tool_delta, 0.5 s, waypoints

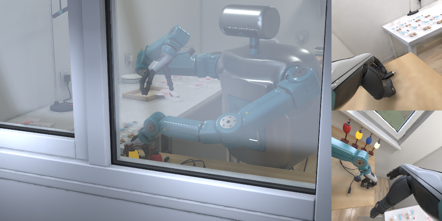R -33 445 2050, 0 100 0, -84 0 -54, 96, tips 15 -12 123, 21 106 124, 4 106 125. L -112 707 1990, 12 94 32, 94 0 -35, 12, tips 18 -28 106, 17 -66 108, 7 -43 74. Camera 703, 0 25 97, 100 1 0

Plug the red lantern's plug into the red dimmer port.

R500500500 L500500502500500500493t500495500i501505500m500500500
